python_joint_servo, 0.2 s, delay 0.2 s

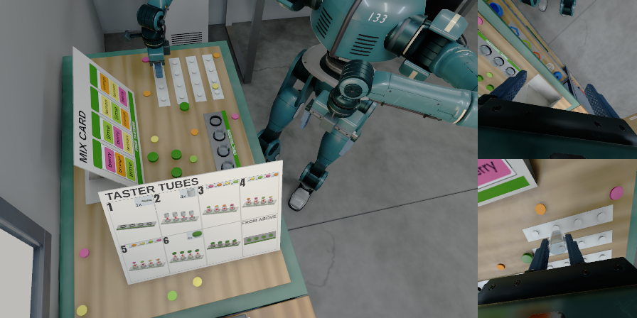R joints 94 78 -110 94 -91 74 55, 416 -470 94, 0 0 -100, -64 -77 0, 31. L joints 115 39 -102 113 -71 86 -108, 396 129 265, 0 0 -100, 0 100 0, 110. Torso joints 432. Base. Camera 936 207 945, -44 -25 -86, -63 78 9
right.servo_j([1.637, 1.363, -1.915, 1.640, -1.580, 1.288, 0.969])
right.gripper.move(0.031)
left.servo_j([2.001, 0.674, -1.788, 1.970, -1.241, 1.497, -1.893])
left.gripper.move(0.110)
torso.move(0.432)
base.move(0.000, 0.000, 0.000)

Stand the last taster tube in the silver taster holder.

right.servo_j([1.692, 1.247, -1.983, 1.867, -1.620, 1.273, 1.311])
right.gripper.move(0.024)
left.servo_j([2.011, 0.673, -1.793, 1.968, -1.234, 1.497, -1.896])
torso.move(0.429)
